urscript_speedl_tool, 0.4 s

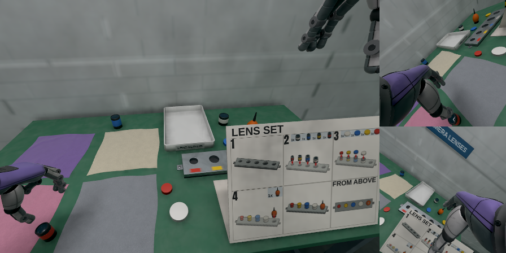R 212 59 267, 0 100 0, -14 0 99, 96, tips 15 -12 123, 21 106 124, 4 106 125, -13 107 122. L -331 369 216, -1 100 -1, -22 -1 -98, 59, tips 15 -11 124, 24 -84 125, 6 -86 125, -10 -40 66. Base. Head -8 36. Camera 503, 0 59 81, 100 0 0

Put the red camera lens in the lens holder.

speedl(in_tool([0.000, 0.000, 0.000, 0.00, 0.00, 0.00]), a=5) # right
rq_move(0) # right
set_thumb([0.000, 0.000, 0.000]) # right
set_index([0.000, 0.000, 0.000]) # right
set_middle([0.000, 0.000, 0.000]) # right
set_ring([0.000, 0.000, 0.000]) # right
speedl(in_tool([-0.082, 0.049, 0.064, 0.02, 0.01, 0.17]), a=5) # left
rq_move(89) # left
set_thumb([0.000, 0.016, 0.000]) # left
set_index([0.000, -0.011, 0.000]) # left
set_middle([0.000, -0.005, 0.000]) # left
set_ring([0.000, 0.000, 0.005]) # left
set_base([0.000, 0.000, 0.000])
set_head([0.00, 0.00])
